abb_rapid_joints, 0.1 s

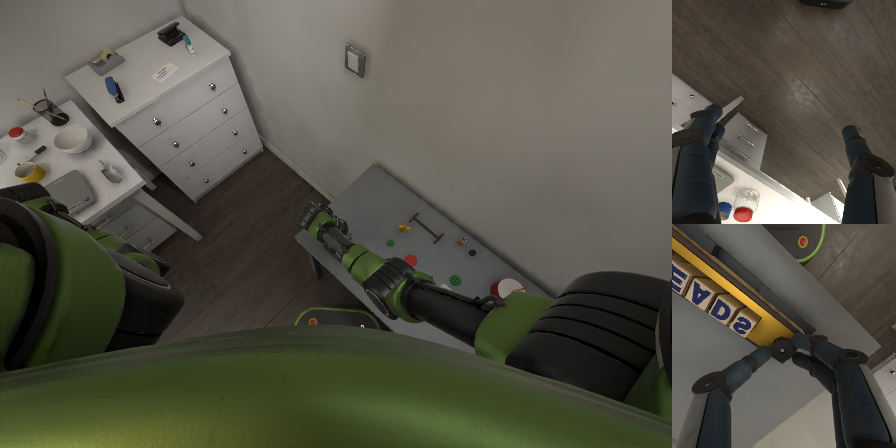R joints -44 19 50 -30 -95 -47, 427 36 68, 1 1 -100, -10 100 1, 22, tips 0 -22 145, 12 17 146, -12 16 146. L joints 65 31 65 -39 -110 -74, 251 742 262, 0 0 -100, -100 0 0, 126, tips 0 75 145, 12 -74 147, -12 -74 147. Torso joints 828. Base. Camera 92 9 1029, 39 3 -92, 8 -100 0
T_ROB_R: MoveAbsJ [-43.8,19.2,50.3,-30.3,-95.2,-47.4], vmax, fine, tool0;
T_ROB_R: g_MoveTo 21.8;
T_ROB_R: Set_thumb [0.0,-22.5,144.9];
T_ROB_R: Set_index [11.5,17.0,146.4];
T_ROB_R: Set_middle [-11.5,15.9,146.2];
T_ROB_L: MoveAbsJ [65.2,31.2,64.8,-38.5,-110.4,-74.4], vmax, fine, tool0;
T_ROB_L: g_MoveTo 126.1;
T_ROB_L: Set_thumb [0.0,75.2,145.4];
T_ROB_L: Set_index [11.5,-74.1,146.5];
T_ROB_L: Set_middle [-11.5,-74.1,146.5];
Set_torso [827.7];
Set_base [0.0,0.0,0.0];

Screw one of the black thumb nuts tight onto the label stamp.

T_ROB_R: MoveAbsJ [-46.0,11.7,61.2,-40.4,-80.7,-73.1], vmax, fine, tool0;
T_ROB_R: g_MoveTo 24.6;
T_ROB_R: Set_thumb [0.0,-23.1,144.7];
T_ROB_R: Set_index [11.5,18.8,146.4];
T_ROB_R: Set_middle [-11.5,17.9,146.3];
